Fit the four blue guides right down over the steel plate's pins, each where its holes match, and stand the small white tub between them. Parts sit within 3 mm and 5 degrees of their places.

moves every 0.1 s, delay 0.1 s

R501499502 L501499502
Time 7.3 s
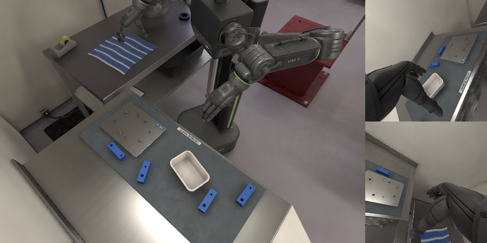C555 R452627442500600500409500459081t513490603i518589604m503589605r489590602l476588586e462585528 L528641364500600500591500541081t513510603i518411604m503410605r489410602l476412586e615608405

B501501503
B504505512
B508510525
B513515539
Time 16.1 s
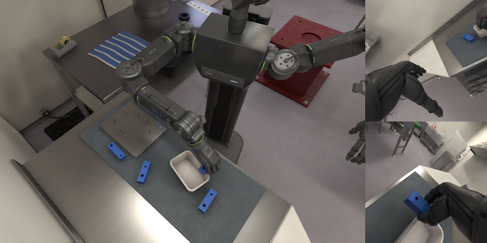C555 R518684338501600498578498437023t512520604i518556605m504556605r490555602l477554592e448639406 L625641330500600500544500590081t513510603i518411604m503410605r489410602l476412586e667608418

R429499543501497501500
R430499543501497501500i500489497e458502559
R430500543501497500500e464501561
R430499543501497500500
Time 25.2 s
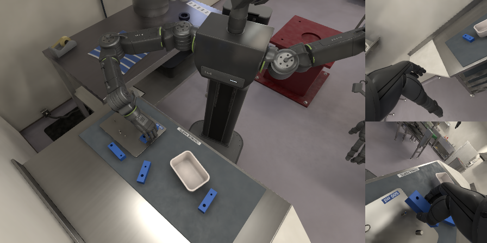C555 R466692373500600500588500452023t514520604i517556606m503555605r489554603l477553592e425645453 L625641330500600500544500590081t513510603i518411604m503410605r489410602l476412586e667608418

R495499503500501500500t497515496i500491498m500496499r500497499
R486498506500505499500t497515496i500492498l499500500e498495512
R480501508500507499500t497514496
R481505508500507500500t498513497i500493498m501497499
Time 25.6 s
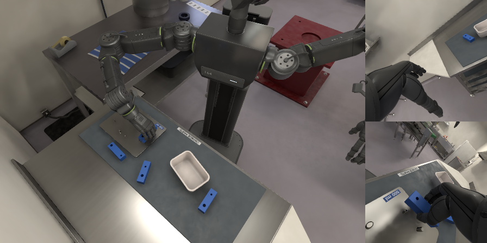C555 R462692374500600500586500448023t513520605i517556606m503555605r489554603l476553592e424644456 L625641330500600500544500590081t513510603i518411604m503410605r489410602l476412586e667608418

R487507506500505500500t498513497
R493505503t498516496l501499500
Rt498518495i500492498
Rt499518495m500496499
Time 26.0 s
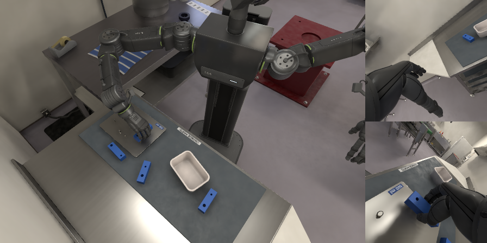C555 R459694375501600500583500444023t512519605i518556605m504555605r489554603l477553592e424644458 L625641330500600500544500590081t513510603i518411604m503410605r489410602l476412586e667608418

Rl500499500
Rt499518495
hold
R502500501499503501500
R503500501499505501500t499517496
R503501501499505501500
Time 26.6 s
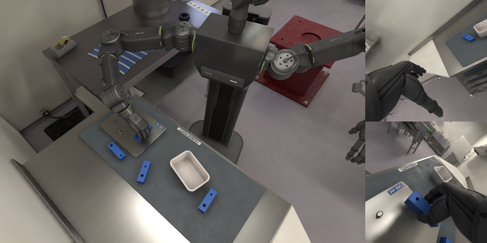C555 R459694375500600500582500442023t512520605i518556605m504555606r489554603l477553592e424644459 L625641330500600500544500590081t513510603i518411604m503410605r489410602l476412586e667608418

R501502501
R501504501
R500506501t499515496i500493498m500497499
R500507501
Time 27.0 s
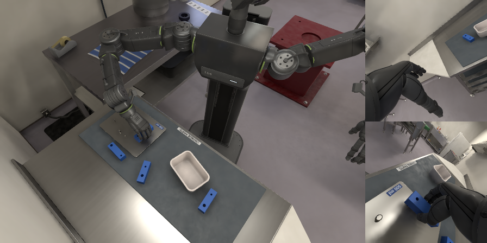C555 R459695375499600500580500440023t512519605i518556605m504555606r489554603l477553592e424644459 L625641330500600500544500590081t513510603i518411604m503410605r489410602l476412586e667608418

R500506501t498514496
Ri500494498
hold
R500500501t499518495i500492498r501496498l500498500
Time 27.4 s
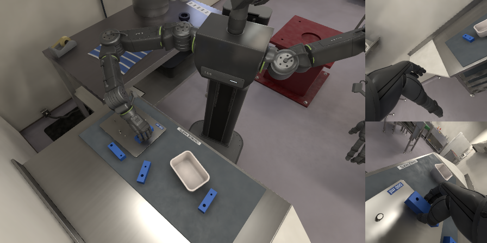C555 R459697375499600500580500440024t512519605i518556605m504555606r489554603l477553592e424645459 L625641330500600500544500590081t513510603i518411604m503410605r489410602l476412586e667608418

Rt500521494i499491498m500496499
Rt500522493i499490497m500495498
Rr500497499l500498499
R500502501t499520494i500490497
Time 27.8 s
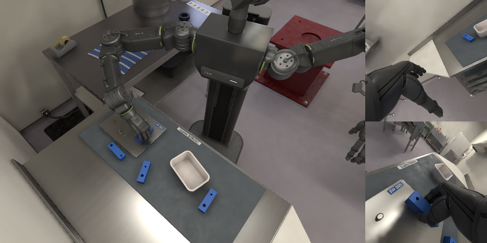C555 R459697375499600500580500440023t513520604i517556605m503555605r490554602l476553592e424645459 L625641330500600500544500590081t513510603i518411604m503410605r489410602l476412586e667608418

R500506501
R500509501
R500511502t499518495i500491498m500496499l501499500
R500509502t499509498i500496499m500498499r500499499
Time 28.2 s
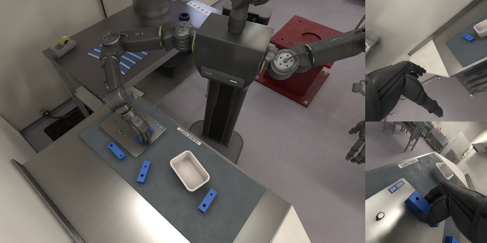C555 R459699375499600500580500440023t513520604i517556605m503555605r489554602l476552592e424646459 L625641330500600500544500590081t513510603i518411604m503410605r489410602l476412586e667608418

Rt501500500i500499500m500499500r500499500l500499500
R500500501t500499500i500501500m500501500r500501500l499501500
Rt500499500i500502500m500502500r500502500l500502500
R500493501t500499500i500502500m500503500r500503500l500503500
R499483500500501500500t500498500i500503500m500503500r500503500l500503500
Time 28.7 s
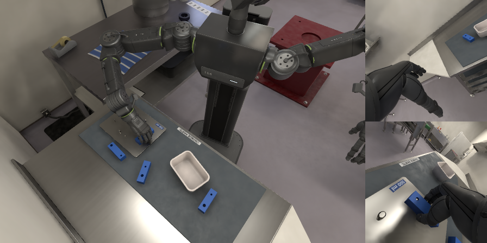C555 R459701375499600500580500440027t513517605i518557606m503556606r489555602l476554592e424646459 L625641330500600500544500590081t513510603i518411604m503410605r489410602l476412586e667608418

R491474495500502500500t500493500i500508500m500509500r500510500l499512500
R477471486500504500500t500490500i500512500m500512500r500511500l500515500
R461475476500505500500t500498500i500503500m500504500r500505500l501508500
R449484467500507500500t500497500i500505500m500505500r500506500l501506500e502495475
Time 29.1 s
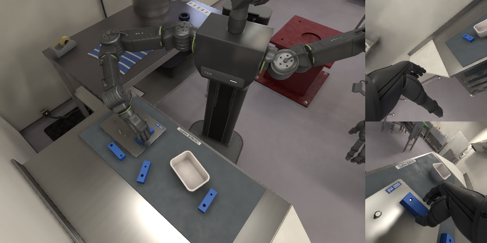C555 R455693373499600500579500438044t513510605i518567606m503567606r489566602l476567592e424644457 L625641330500600500544500590081t513510603i518411604m503410605r489410602l476412586e667608418

R445494464500507500500t500493500i500508500m500508500r500510500l501507500
R447503466500507500500t500487500i500514500m500514500r500515500l500511498
R457510473500506500500
R470515483l500506498
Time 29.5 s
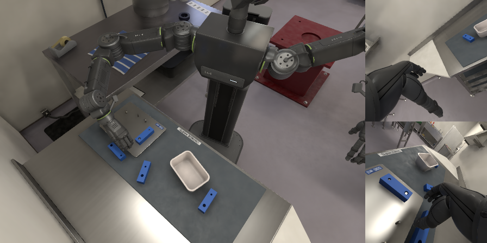C555 R437691361501600500574500432063t513502605i518578606m503577606r489578603l477577591e426645447 L625641330500600500544500590081t513510603i518411604m503410605r489410602l476412586e667608418

R483514491500503501500
Rl500502499
hold
hold
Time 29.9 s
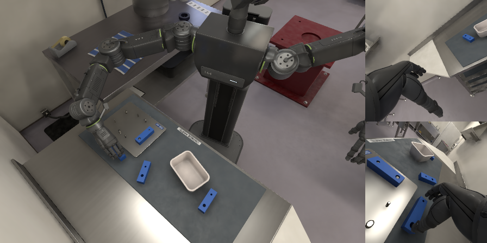C555 R431695358500600501571500430070t513498605i518580606m503581606r489581602l477580590e426646444 L625641330500600500544500590081t513510603i518411604m503410605r489410602l476412586e667608418

hold
Rt500499500i500502499
Rt500492498i500510496m500506498r500502499l499503499
Rt500482494i500519491m500514495r500511497l499508496
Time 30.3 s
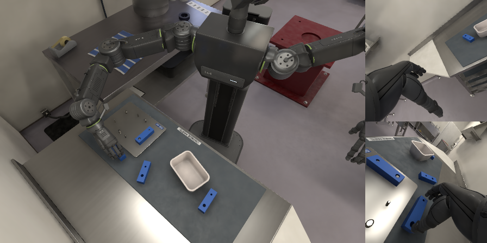C555 R431695358500600501571501430072t513497605i518582605m503581606r489581602l477579590e426646444 L625641330500600500544500590081t513510603i518411604m503410605r489410602l476412586e667608418

Rt498477489i500524488m500522490r501517494l498515491
Rt499480487i500519488m500521489r501525488l498519486
Ri500512492l498518484
Rt501495495i500505496m500509494r500511492l499511489
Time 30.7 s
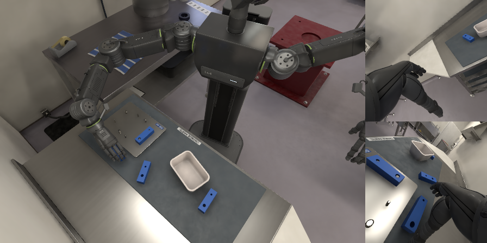C555 R431695358500600501571501430081t512471592i518608591m503606594r490606592l475599577e426646444 L625641330500600500544500590081t513510603i518411604m503410605r489410602l476412586e667608418

Rt501498497r500505496
Rl499503496
R500503501t500505504i500494505m500494505r500495504l501495505
R499508501t500510508i500489508m500489508r500492506
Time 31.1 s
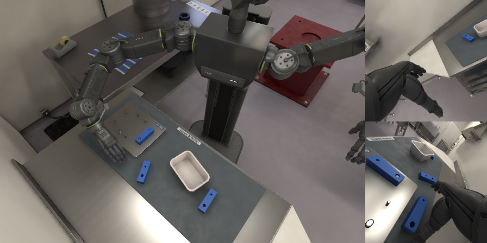C555 R431696358500600501571501430081t513470590i518609591m503609592r490610589l475602574e426646444 L625641330500600500544500590081t513510603i518411604m503410605r489410602l476412586e667608418

R499515501t500505505i500498501m500499500r500494504l501499501
R500520500t500498499i500498501m500499501r500499501l500499501
R500521500t500501501i500495504m500495504r500495504l500495504
R500516500t500507504i500489507m500489508r500489507l500489508
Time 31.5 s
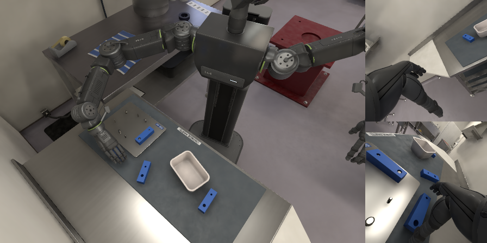C555 R431702358500600501571501430081t513474594i518603596m503604597r490604594l476596580e427649444 L625641330500600500544500590081t513510603i518411604m503410605r489410602l476412586e667608418

R500510501t500510506i500488508m500488508r500488508l500490507
R500505501499500500500t500509505i500488506m500488505r500488505l500494504
Rt500507504i500488504m500487503r500488503l500495503
Ri500499501m500493501r500492501l500499501
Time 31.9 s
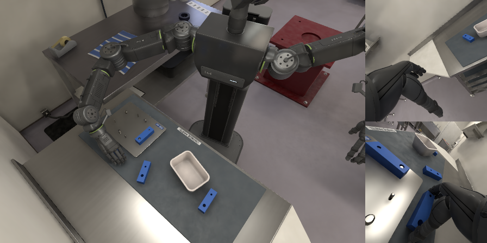C555 R431704357500600500571500430081t513484601i518589604m503588605r490588602l477584588e427650443 L625641330500600500544500590081t513510603i518411604m503410605r489410602l476412586e667608418

Rt500502500i500498501m500502500r500498500l500501499
Rt501508502i500494502m500502500
R500498501t501513503i499487503m500499500
R500495501i499489503
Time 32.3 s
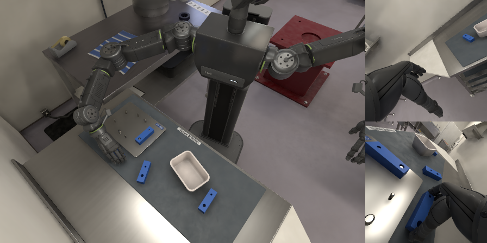C555 R431704357500600500571500430081t513486601i518590604m503588605r490585602l478582589e427650443 L625641330500600500544500590081t513510603i518411604m503410605r489410602l476412586e667608418

R500489501t500516504i499484504m500493501r500496500l499500500
R500481501t499517504l499499501e498489500
R500478501
R500479501
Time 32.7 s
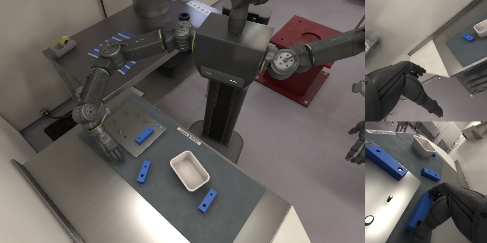C555 R431700357500600500571500430081t513486601i518589604m503584606r490582602l477581589e427649444 L625641330500600500544500590081t513510603i518411604m503410605r489410602l476412586e667608418

R500485501
hold
hold
hold
